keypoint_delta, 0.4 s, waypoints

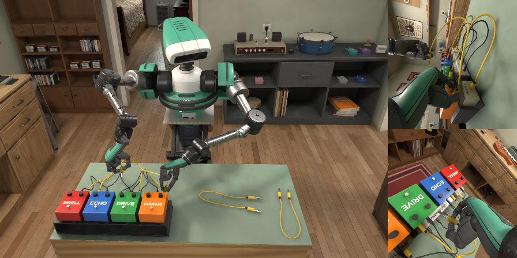R -313 814 1000, 28 96 1, -94 28 -21, 3, tips 18 33 107, 18 57 108, 6 45 62, -10 43 56, -22 42 51. L -143 897 986, -23 73 -64, 97 22 -10, 1, tips 17 -36 125, 17 -59 126, 7 -45 63, -10 -43 56, -22 -41 51. Base. Camera 992, -2 53 85, 100 3 0

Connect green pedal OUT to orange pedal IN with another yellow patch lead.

R500500500496501499504499501t500507496i502492496m500500500r500499501l500500500 L501500496496498500505500499t501484495i501516494m500500500r500500500l500500500
